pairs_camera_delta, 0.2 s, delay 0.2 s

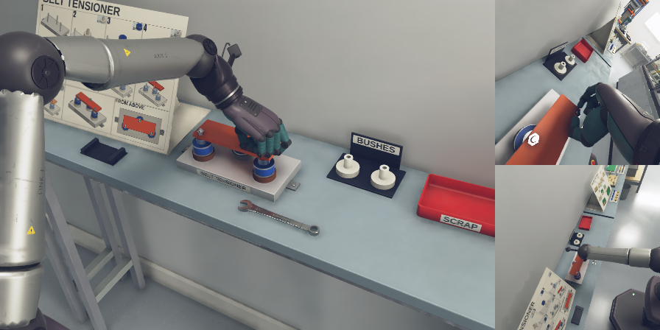R 31 -21 1088, 6 77 64, 92 21 -33, 10, tips 18 29 106, 18 65 108, 7 43 74, -10 40 66, -21 39 60. Base. Camera 1641, -6 -77 -64

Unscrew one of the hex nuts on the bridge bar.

position x=+1 y=+0 z=+0 rotation rx=-0.2 ry=-1.1 rz=-0.9 grip=-9 thumb thumb_x=-1 thumb_y=+5 thumb_z=+0 index index_x=+1 index_y=-9 index_z=+0 middle middle_x=+0 middle_y=+0 middle_z=-1 ring ring_x=+0 ring_y=+0 ring_z=+0 little little_x=+0 little_y=+0 little_z=+0 | base forward=+0 left=+0 turn_left=+0.0
